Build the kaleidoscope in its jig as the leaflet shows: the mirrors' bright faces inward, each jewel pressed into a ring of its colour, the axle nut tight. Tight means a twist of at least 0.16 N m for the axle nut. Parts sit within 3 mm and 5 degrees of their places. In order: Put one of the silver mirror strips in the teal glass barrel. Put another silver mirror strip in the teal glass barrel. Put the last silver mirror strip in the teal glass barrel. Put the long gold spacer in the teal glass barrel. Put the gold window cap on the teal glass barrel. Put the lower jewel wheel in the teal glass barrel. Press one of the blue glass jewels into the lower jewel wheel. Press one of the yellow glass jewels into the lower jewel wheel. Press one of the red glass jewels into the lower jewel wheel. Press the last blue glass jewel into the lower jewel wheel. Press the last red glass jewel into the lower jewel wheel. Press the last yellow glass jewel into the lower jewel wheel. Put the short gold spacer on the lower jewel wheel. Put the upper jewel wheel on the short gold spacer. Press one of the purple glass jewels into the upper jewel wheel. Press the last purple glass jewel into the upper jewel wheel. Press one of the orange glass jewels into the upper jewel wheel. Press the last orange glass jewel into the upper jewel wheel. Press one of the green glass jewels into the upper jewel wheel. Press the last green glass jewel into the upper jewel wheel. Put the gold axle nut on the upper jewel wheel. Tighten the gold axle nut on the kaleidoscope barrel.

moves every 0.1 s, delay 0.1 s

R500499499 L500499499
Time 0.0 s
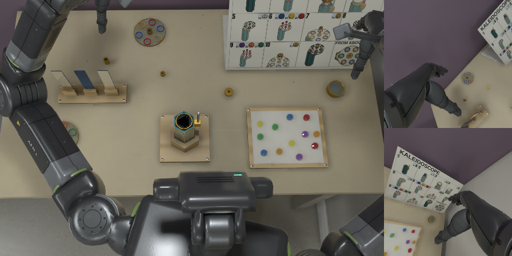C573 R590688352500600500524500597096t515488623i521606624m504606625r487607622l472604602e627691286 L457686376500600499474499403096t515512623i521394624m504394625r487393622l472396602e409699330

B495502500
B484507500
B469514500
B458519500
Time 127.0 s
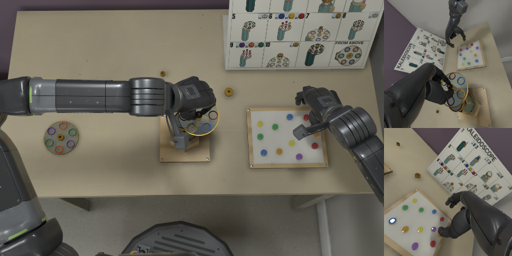C573 R577745336501600500480500598062t515508624i524585625m506585625r490540566l479539560e620706243 L505722327500600499412500452004t515465623i516439624m506455563r490457556l478459551e406665308

L500504499
L499504499
L499503499
hold
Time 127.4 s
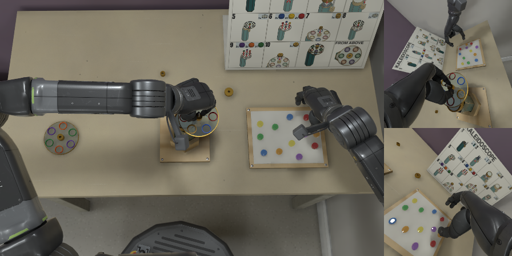C573 R577745336501600500480500598062t515508624i524585625m506585625r490540566l479539560e620706243 L505725327500600499412500452004t515465623i516439624m506455563r490457556l478459551e407666309

L499500499
L499500499
L499501499
hold
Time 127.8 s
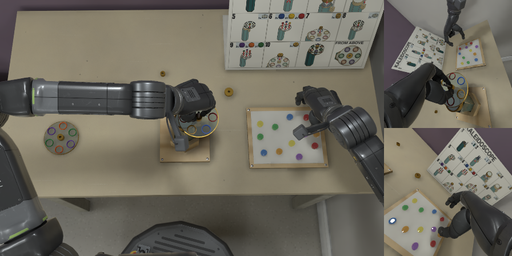C573 R577745336501600500480500598062t515508624i524585625m506585625r490540566l479539560e620706243 L505725327500600499412500452004t515465623i516439624m506455563r490457556l478459551e407666309

L500500499
L499501499
hold
L499499499
hold
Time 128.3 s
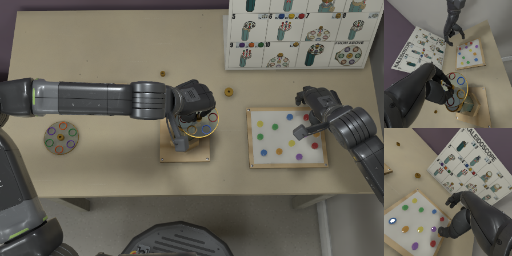C573 R577745336501600500480500598062t515508624i524585625m506585625r490540566l479539560e620706243 L505726327500600499412500452003t515465623i516439624m506455563r490457556l478459551e407667309

hold
hold
hold
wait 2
Rt500498501i498504501m500494498
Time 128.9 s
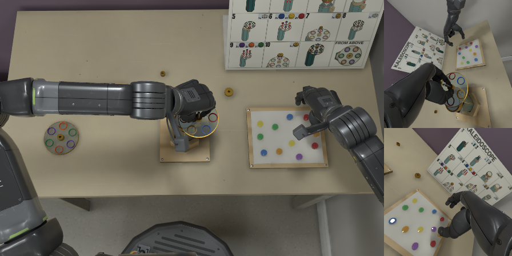C573 R577745336501600500480500598062t515508624i524585625m506585625r490540566l479539560e620706243 L505726327500600499412500452003t515465623i516439624m506455563r490457556l478459551e407667309

Rt500491501i496511501m499475487
Rt500484500i494515500m499463469
Rt501483498i494515497m500467455
Ri495509497m501483464
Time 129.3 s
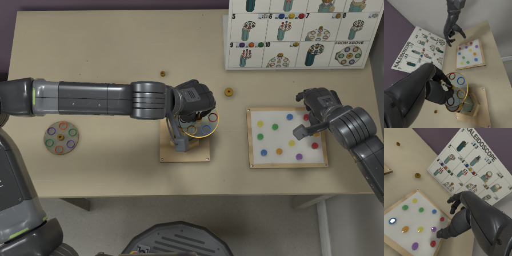C573 R577745336501600500480500598066t515496625i519599626m505554604r490540566l479539560e620706243 L505726327500600499412500452003t515465623i516439624m506455563r490457556l478459551e407667309

hold
Rm501499494
Rt500499500m500500498
hold
Rm500500499
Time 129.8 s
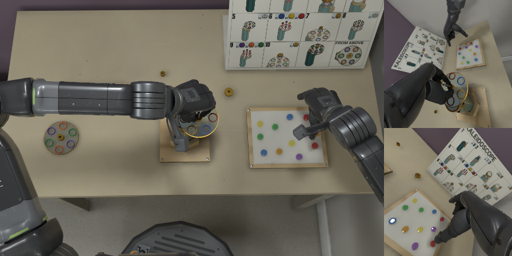C573 R577745336501600500480500598070t515488623i515601625m506544575r490540566l479539560e620706243 L505726327500600499412500452003t515465623i516439624m506455563r490457556l478459551e407667309

R498499499t500503501i500498500 Lt501491497i502510497
R495500496t500509501i500492500 Lt500497499i500503499
R490503492t500511501i500490500 Lt500501500i500499500
R486505488t500512500 L499499500t500501500i500498500
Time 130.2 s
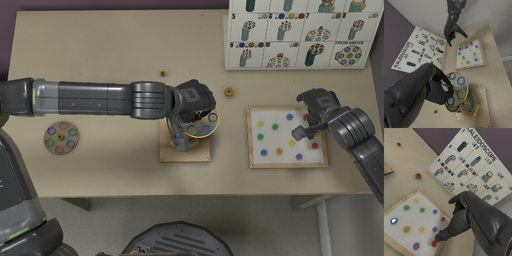C573 R576746335501600500480500598061t516493624i515595627m506544574r490540566l479539560e620706243 L505726327500600499412500452005t515466623i516439624m506455563r490457556l478459551e407667309

R482507485t499512500i499492499 Lt500502500i500498500
R480507484t499513500i499489500 Lt500502500i500498500
R480507484t500514500i500489500 Lt500504500i500497500
R481506485t500512500i500488500 Lt500503500i500498500
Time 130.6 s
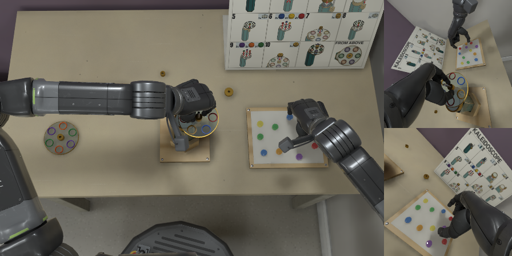C573 R567749328501600501480500598037t515511624i515581626m506544574r490540566l479539560e620708241 L505726327500600499412500452009t515469623i516435624m506455563r490457556l478459551e407667309

R480507484t500511500i500488500 L500498499i500501500
R480507484t500509500i500495500 L500496499i500501500
R480507484t500508500i500494500 L499494499t500503500i500499500m500501503r500501502l500501502
R480508484t501502500i501493499 L499492499t500504501i499497501m500501507r500501504l501503503
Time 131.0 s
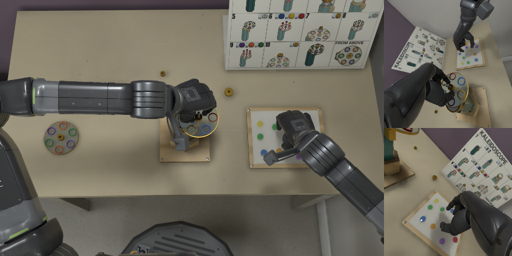C573 R561752322501600501480500598021t515522624i515572626m506543574r490540566l479539560e620709240 L505725327500600499412500452011t515471623i516435624m506455563r490457556l478459551e407667309

R481509485t501511497i502482496m500500497r500500498l500501498 L499490499t500504501i499496501m500502507l500502505
R485512488t500502500i500499500m499500500r500500501l500501500 L500489499t500503501m500500506r500501506l500501503
R489515492t500508498i500494498m500500499r500500499l500500499 L499489499i500498500m500500505l500500502
R494516495t500497501i499508502m500500502r500500501l500499501 L499490499m500500502r500501505l501500502
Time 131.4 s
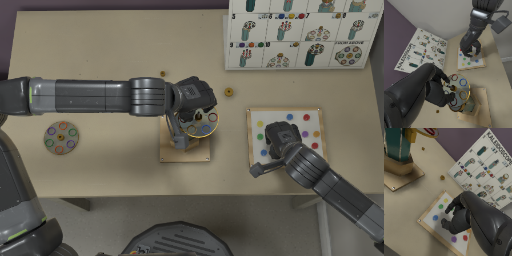C573 R554757317501600500480500598009t515528623i516562624m506543573r490540565l479540559e619712241 L505721327500600499412500452017t515475624i515431625m507457571r490459562l478461556e406665309

R497515498t500497501 L499492499m500500502r500500502
R499513499l500500501 L500494499m500500502r500500502l501500502
R500509499 L500495499l500500502
R500504499
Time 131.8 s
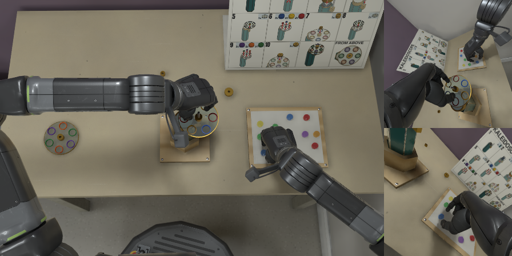C573 R553763316501600500480500598014t515526624i515567625m506544574r490540566l479539559e619715240 L505719327500600499412500452018t514476624i515430625m507457574r490459566l479461558e406664308

hold
Ll500500501
hold
L499499500
hold
R499500500
R499502501
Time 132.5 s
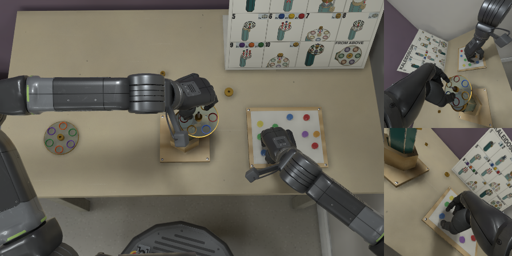C573 R553764316501600500480500598015t515525624i515567625m506544574r490540566l479539560e619716240 L505718327500600499412500452018t514476624i515430625m507457574r490459566l478461559e406664308

R499504501
R500504501
R500504500
R499504500
